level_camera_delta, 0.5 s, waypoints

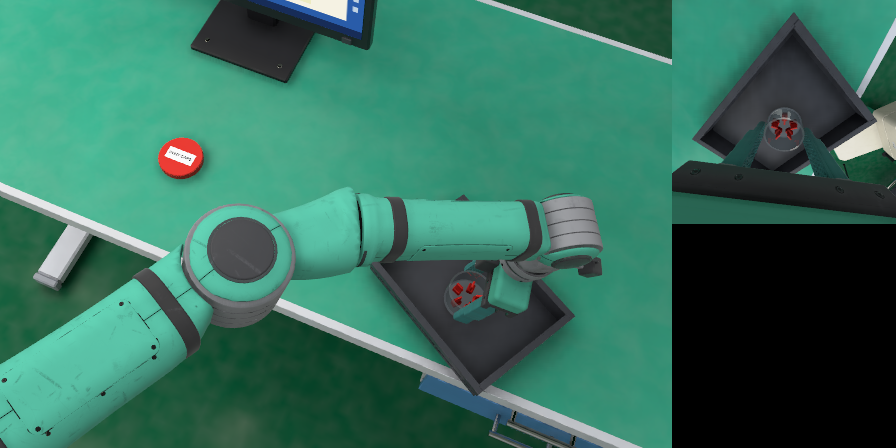R 233 974 339, -20 98 6, -29 0 -96, 69. Camera 1806, 3 91 42, 100 -3 0

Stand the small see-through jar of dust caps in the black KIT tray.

R501505500500500500490
